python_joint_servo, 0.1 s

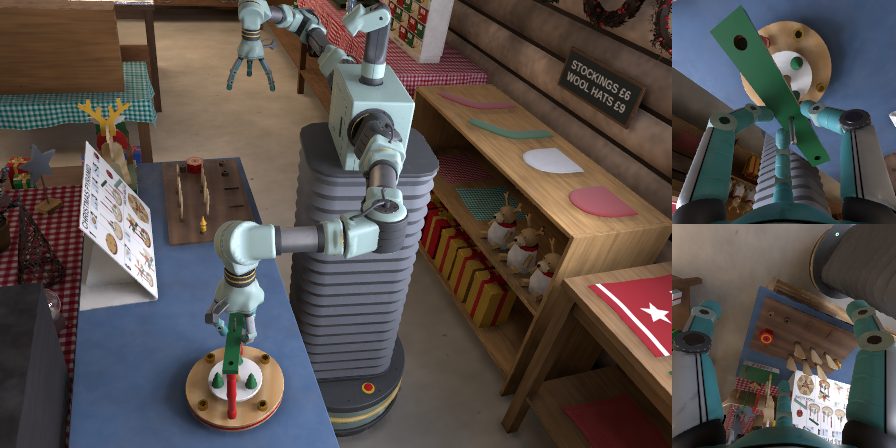R joints 126 77 -101 123 -120 134 88, 334 -389 339, 0 0 -100, 0 100 0, 142, tips 0 -82 147, 71 41 147, -71 41 147. L joints 108 82 -110 81 -121 106 -41, 403 608 203, 1 -1 -100, 99 -11 1, 32, tips 0 29 147, 16 -12 144, -19 -12 145. Torso joints 456. Base. Camera 424 1394 1066, -20 -78 -59, -98 17 10
right.servo_j([2.195, 1.348, -1.756, 2.145, -2.090, 2.344, 1.533])
right.gripper.move(0.142)
right.move_thumb(0.000, -0.082, 0.147)
right.move_index(0.071, 0.041, 0.147)
right.move_middle(-0.071, 0.041, 0.147)
left.servo_j([1.889, 1.430, -1.916, 1.420, -2.103, 1.855, -0.721])
left.gripper.move(0.032)
left.move_thumb(0.000, 0.029, 0.147)
left.move_index(0.016, -0.012, 0.144)
left.move_middle(-0.019, -0.012, 0.145)
torso.move(0.456)
base.move(0.000, 0.000, 0.000)

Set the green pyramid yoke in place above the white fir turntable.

left.servo_j([1.863, 1.430, -1.917, 1.420, -2.085, 1.818, -0.703])
left.gripper.move(0.017)
left.move_thumb(0.000, 0.021, 0.144)
left.move_index(0.013, -0.008, 0.143)
left.move_middle(-0.016, -0.009, 0.143)
